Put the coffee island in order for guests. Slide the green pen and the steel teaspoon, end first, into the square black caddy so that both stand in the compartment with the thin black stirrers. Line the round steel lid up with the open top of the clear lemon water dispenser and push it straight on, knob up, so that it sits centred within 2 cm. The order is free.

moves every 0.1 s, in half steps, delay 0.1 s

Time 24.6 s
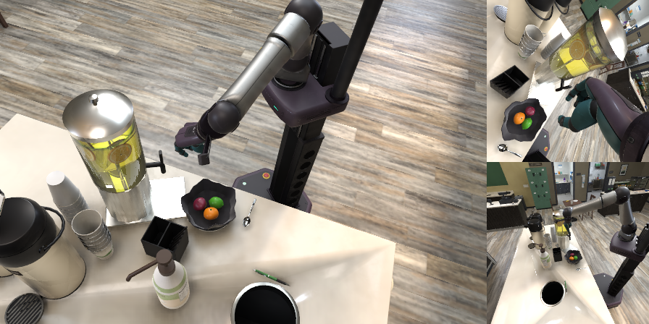C553 R481715411514598517403509524022t515521625i515572625m507544574r490540566l479540560e549632468

R587612474511508506500
R585614479512506508500
R584616481510506510500
R583618485510506510500
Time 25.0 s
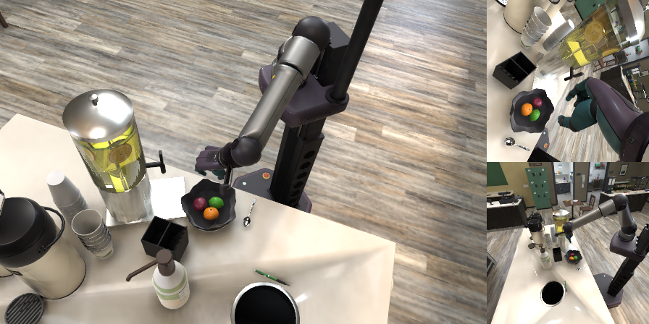C553 R494733406511597523404504529022t515521625i515572625m507544574r490540566l479539560e555639459

R581620488511506512500
R578622491511504512500
R576622493509504515500
R575624497509504515500
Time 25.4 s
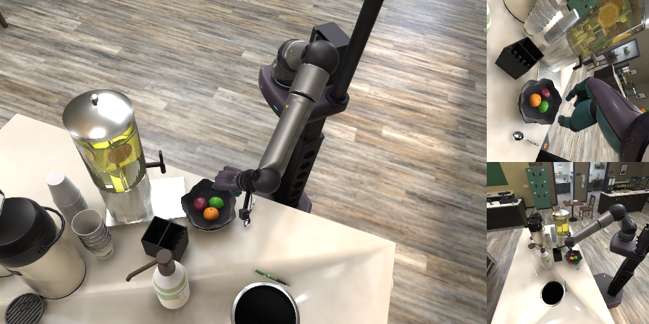C553 R505750404506596528405497531022t515521625i515572625m507544574r490540566l479539560e562650449

R575624499507504515500
R573626500507502517500
R572626502507502517500
R568628505507500517500
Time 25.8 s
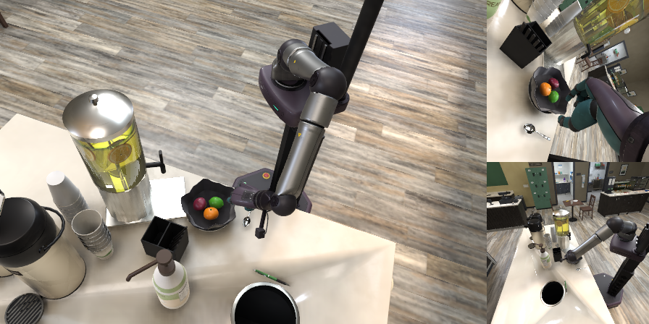C553 R518772403497594533407486533022t515521625i515572625m507544574r490540566l479539560e570665441

R563626508505500517500
R551616512505500513500
R538600515502500512500
R522576516
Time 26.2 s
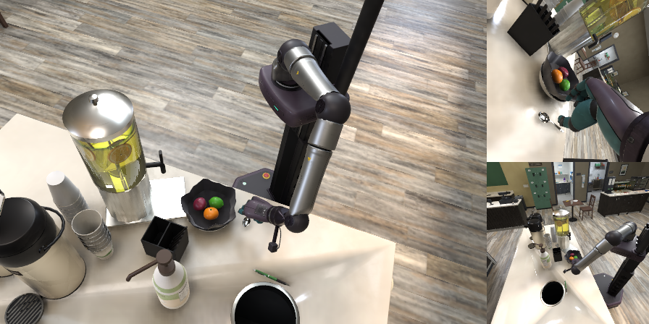C553 R527792404489592537408476532022t515521625i515572625m507544574r490540566l479539560e578683436

R511552514
R504528511
hold
hold
